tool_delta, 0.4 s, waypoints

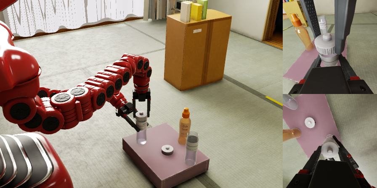R 6 854 1308, 0 100 0, -100 0 -7, 55. L 10 921 1303, 66 46 -59, -66 0 -75, 53. Camera 1100, 0 49 87, 100 -1 0

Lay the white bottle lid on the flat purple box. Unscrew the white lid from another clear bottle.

R502502500500500385490 L500500500498500500490
